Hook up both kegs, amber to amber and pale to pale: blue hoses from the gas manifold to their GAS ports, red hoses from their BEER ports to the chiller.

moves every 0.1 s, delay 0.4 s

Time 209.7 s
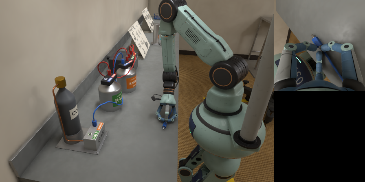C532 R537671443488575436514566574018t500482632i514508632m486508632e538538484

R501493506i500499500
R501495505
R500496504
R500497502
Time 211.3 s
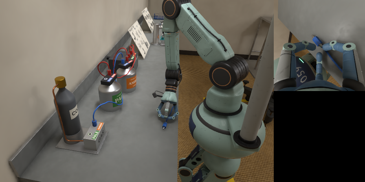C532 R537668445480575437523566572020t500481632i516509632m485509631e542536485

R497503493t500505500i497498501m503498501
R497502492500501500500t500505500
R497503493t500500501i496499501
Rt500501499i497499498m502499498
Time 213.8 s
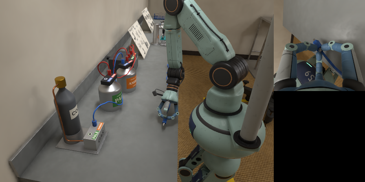C532 R535663440476575439528566570013t500485631i514507632m487507632e543530479

R469458508507491507500i488496492m511496492
R462456508508488507500t500505497i487495490m513495491
R456459505508485505500t500506497i486495489m514495490
R454464500508484503500t500507496i485494488m515494489
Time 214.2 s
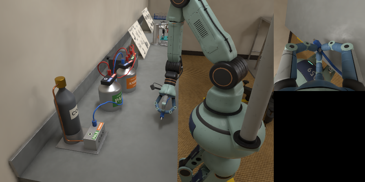C532 R531652442475577441522563574013t500485631i514507632m487507632e547521472

R455472494507483499500i485494489
R458480489507484495500
R462489486508485493500t500505498i487495491m513495491
R466496484509487492500t500503498i489496492m511496492
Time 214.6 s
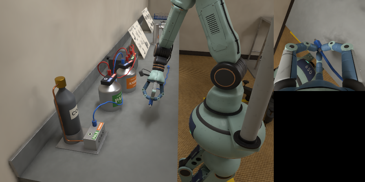C532 R511633444481583448498553585013t500486631i513507632m487507632e557506450

R467501482511488491500t500503499
R468504481512489491500
R467505481514491492500
R465506480516492494500
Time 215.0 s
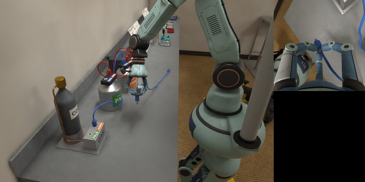C532 R497627440499589455484544588013t500486631i513508632m487507632e552508445

R463507478517493497500
R460506476518494499500m512496491
R458504473518496501500t500505497i488494491m513495490
R457504470518497504500t500506496i487493490m515495489
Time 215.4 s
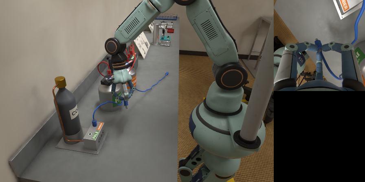C532 R483629433517595475475529593013t500486632i512508632m487507632e539514439

R455503466518497507500t500507496m515494488
R456504465516498510500
R464510469513499510500
R474517476509499508500
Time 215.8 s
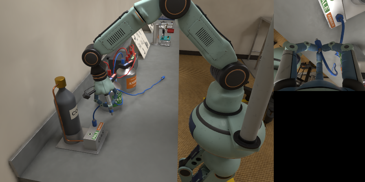C532 R465631423519598503468504595013t500485632i512508632m488507632e527523427

R485518486505499505500
R492516493502500503500
R497512498501500502500t500505497i488494491m514495490
R500508500t500503498i490495493m512497492
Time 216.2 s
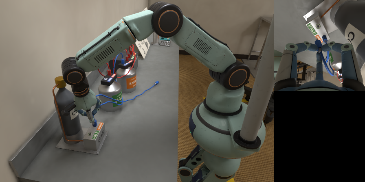C532 R447634410507597525467479592013t500486632i512508632m488508632e519535413

R501505500
R500504500
R500502500
hold
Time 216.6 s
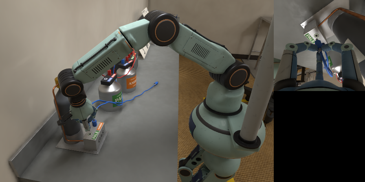C532 R444640407504596528468474591013t500486632i512508632m488508632e516541409

hold
hold
R501502501501500501500t500504498i491496494m510494492
R501504501501500502500
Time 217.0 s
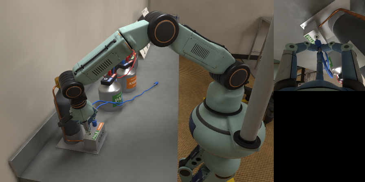C532 R444642407503596528468474591013t500485632i512508632m489509632e515541409

R501504501501500502500
R501503501501500502500
R501504501
R501504501500500501500
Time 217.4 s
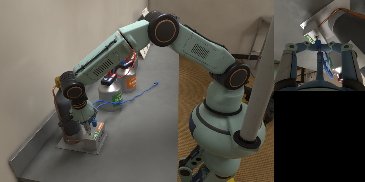C532 R444642408502596529468473591013t500485632i512507632m489509632e516541409

R501504501500500501500
R500504500
R500505500m509493492
R500505500
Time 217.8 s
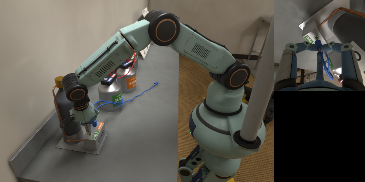C532 R445644408500595530468472591013t500485632i512507632m489509632e516540409

R500505500
R500505500
R500506501
R500507501t500506497i490495493m510491490
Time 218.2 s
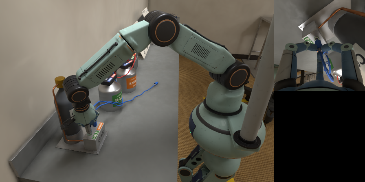C532 R445646408499595530469472591013t500485632i512507632m489509632e516541409

R500509500501500500500t500507496i489495492m512491489
R500509500t500508496i488494491m513490488
R501509501
R501510501
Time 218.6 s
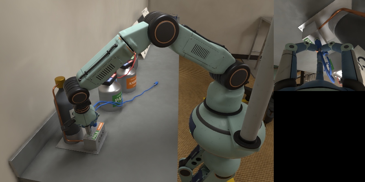C532 R445647408499596530469472591013t500485632i512508631m489509632e515542409

R500512501i488493492m513490488
R500513501t500508495i489492492m512491490
R500514501
R500512501
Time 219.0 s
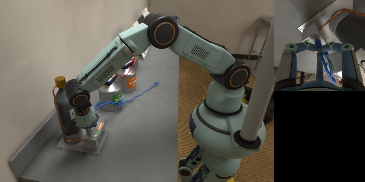C532 R445649408498595530469471590013t500485631i512508631m488509632e515543408

hold
hold
R500504501t500506497i491493495m509493494
R500498501500500500500t500502499i497497498m504497498
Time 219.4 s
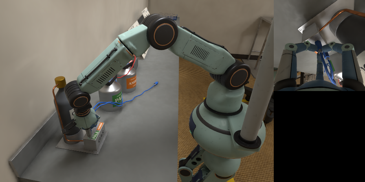C532 R445650408498595530469471590014t500485630i512509630m488509631e514544408

R500495501t500499500i501500500m499501500
R500494501t500498500i502502500m498502500
R500493501t500498499
R500494500m497501500
R501494496t500498501i502501501m497500501
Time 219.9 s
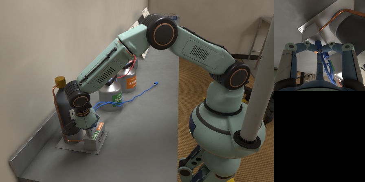C532 R445650408499595530469471590014t500485631i512508630m488509631e515543408

R503490492t500497502i503500502m497500501
R504476488i503500502
R506462486500499500500m498500501
R513452486501495498500t500499501i502500501
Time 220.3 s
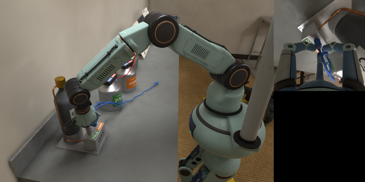C532 R445648408498595530469471590018t500483630i514510630m486511631e515542409

R523449490502490497500
R537461504504487497500
R548476519506484498500
R551491531507482498500
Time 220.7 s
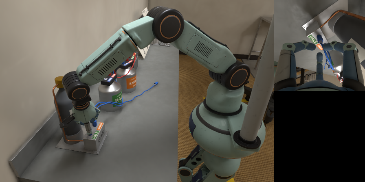C532 R446637403498595530468471590023t500480632i516510632m483510632e519536407

R551500538508481499500
R547505543510481499500
R542507546511481499500
R538508550511480498500
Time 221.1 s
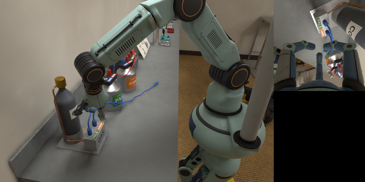C532 R461621405494594535451467581024t500480633i517510633m483510632e534519410

R535509554512479496500
R532509555512480494500
R530509555512481493500
R530509556512481490500
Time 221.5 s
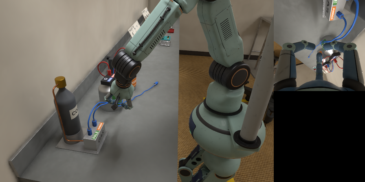C532 R481622423483588544430458558024t500480633i518510633m483510632e550508417

R530509557511482487500
R529508557510483483500
R528508554508484481500
R526508552506485479500
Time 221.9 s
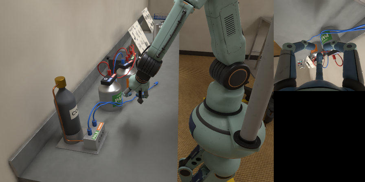C532 R495626447474581552414456526024t500480633i518510633m483510632e558503424

R526508552505486478500
R524507550503488477500
R523508549502488476500
R521510549500489476500
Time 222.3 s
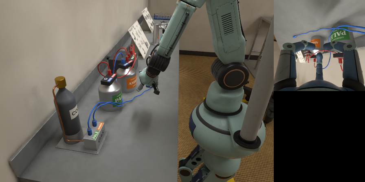C532 R508629471478580557403476496024t500480633i518510633m483510632e560502432

R518512549499490476500
R513515550498490475500
R509518552497489475500
R504523553496489476500
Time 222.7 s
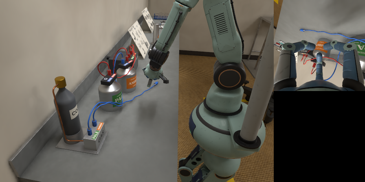C532 R520633492495582557404511476024t500480633i518510633m483510632e558504441

R500528554496490476500
R498533553496490478500
R498537550495490480500
R501535539496491485500
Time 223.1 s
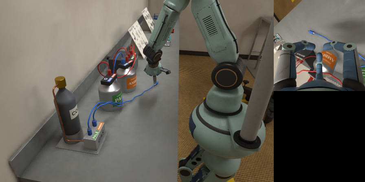C532 R527640516518582555422546458024t500480633i518510633m483510632e546515459

R503531528497493489500
R504522516499496494500
R503517509500497497500
R502511505
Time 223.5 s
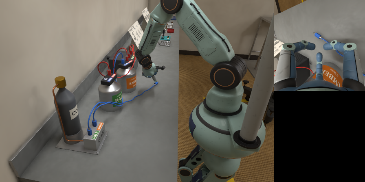C532 R527652536534578552444562445024t500480633i518510633m483510632e537529472

R502507503
R501504502
R501503501
hold
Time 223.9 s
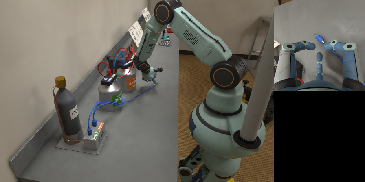C532 R528662544539575553455566439024t500480633i518510633m483510632e533540480

hold
hold
R503507503t500502499i498499499m502499499
R506514506t500506497i493496496m507496496
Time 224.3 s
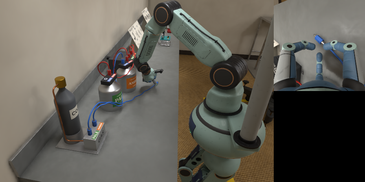C532 R529664545539575553456566439024t500480633i518510633m483510632e532542481

R508517506500499500500t500503499i497498499m503498499
R507516506t500505497i493496496m507496496
R505513504t500498502i503502502m497501502
R502509503m497502502
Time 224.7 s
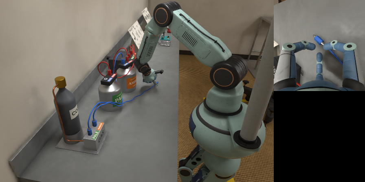C532 R530666546539575553456566439023t500480632i517510632m483510632e532543482

R503505504
R505504506i498499502m502499502
R505504507
R505504507
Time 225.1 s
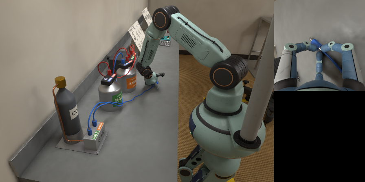C532 R532673548539575553456566439016t500483631i514508631m487507631e532548486

R504506505500500500500t500503499i498501499m502501499
R502507502t500508495i493498494m507498494
Rt500508496
R501507501t500506498i495499497m505499497
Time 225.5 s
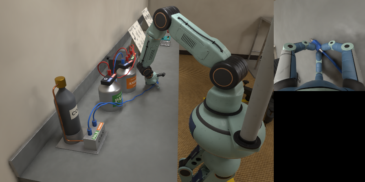C532 R534673550538575553456566439017t500481633i514506633m486506633e532548487

R501503501t500506498i494499496m506499496
R501498501
R501494501t500506498i493497495m507498495
R500489500i492496494m508496494
R500484500i491496494m509496494
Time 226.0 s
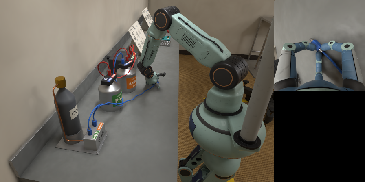C532 R534673551538576553456565439016t500482631i514506632m486506632e533549488

R500480500t500503498i490496493m510495493
R500477500t500504498i489495493
R500476500i489495492m511495492
R500479500t500505498i488495492m512495492
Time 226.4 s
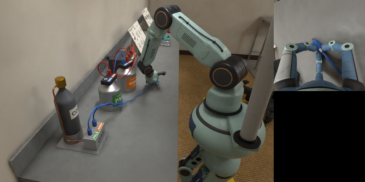C532 R534670551538576553456566439014t500486630i514507632m487507632e534546487

R500483500t500506497i487495491m513495491
R500489501i487494490m513494490
R500494500t500506496i486494490m514494490
R500496500
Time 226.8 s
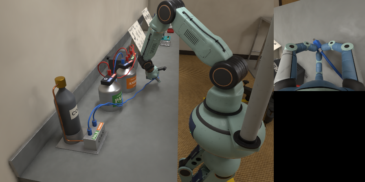C532 R534661551538575553456566439014t500486631i514506632m487506632e537539484

hold
hold
hold
R499490498499500501500
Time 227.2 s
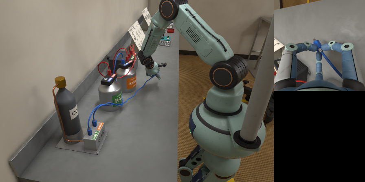C532 R535655551538575553456566439014t500486631i514507632m487507632e539535482

R498479495499501503500
R497469488499502506500
R496460480498502509500
R495454474498502512500
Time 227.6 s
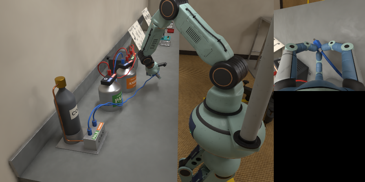C532 R535655551538576553456565439013t500486631i514507632m487507632e539535482

R493451470498502516500i485495489
R493450469498503518500
R493451468498503519500
R489455467498503519500m515495489
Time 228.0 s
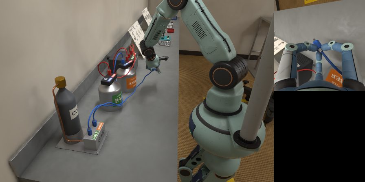C532 R533640544531580551448559438013t500486631i514507632m487507632e545523474

R483459466496504518500
R475465463494504517500
R467471461492505517500
R461480460490505515500
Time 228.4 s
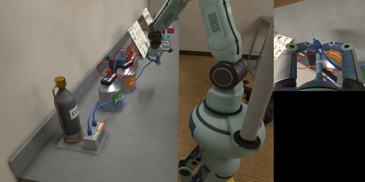C532 R529619530509587549432541440013t500486630i514507632m487507632e561506456

R458487462487505512500t500505499
R455490463485506509500
R452491463483506507500
R451493467481506505500
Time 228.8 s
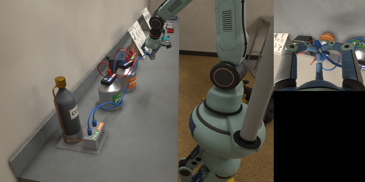C532 R517605513490590541420517443013t500487630i514507632m487507632e574499441

R449495471480506503500
R446497476480506501500t500506495
R444499480481506500500
R441502485482505500500
